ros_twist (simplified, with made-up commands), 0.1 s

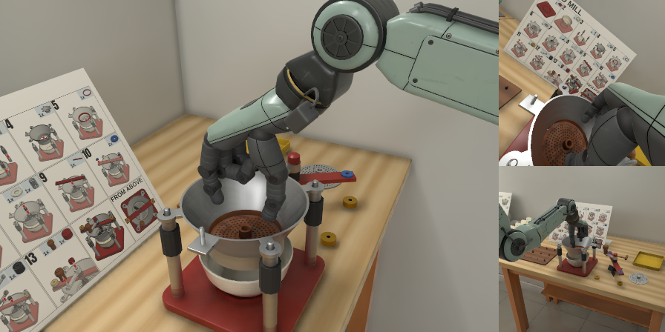R 686 72 153, -1 0 -100, 99 12 -1, 38, tips 19 19 149, 20 99 150, 8 53 90, -14 49 80. Base. Camera 387 444 482, 53 -68 -50, -80 -61 -2

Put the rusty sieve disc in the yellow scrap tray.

twist: {linear: {x: 0.003, y: 0.000, z: -0.045}, angular: {x: 0.00, y: 0.00, z: 0.00}}
gripper: {position: 0.026}
thumb: {thumb_x: 0.000, thumb_y: 0.027, thumb_z: 0.000}
index: {index_x: 0.000, index_y: -0.033, index_z: -0.001}
middle: {middle_x: 0.000, middle_y: 0.000, middle_z: 0.000}
ring: {ring_x: 0.000, ring_y: 0.000, ring_z: 0.000}
cmd_vel: {linear: {x: 0.000, y: 0.000}, angular: {z: 0.00}}
